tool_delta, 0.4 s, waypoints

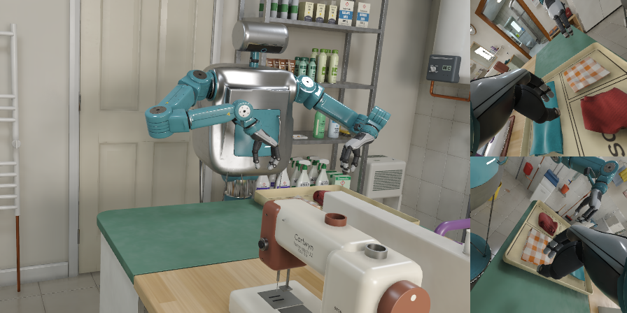R 133 403 1726, -2 100 -1, 97 2 23, 27, tips 15 26 124, 21 68 125, 4 68 125. L 441 395 1741, -7 100 -6, 74 10 66, 26, tips 15 -26 124, 21 -67 125, 4 -67 125. Base. Camera 1417, 2 21 98, 100 -7 0

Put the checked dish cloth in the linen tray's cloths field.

R494483501497500501500t500500500i500501501m500500500 L497504497499499498501t500500500i500499501m500500500
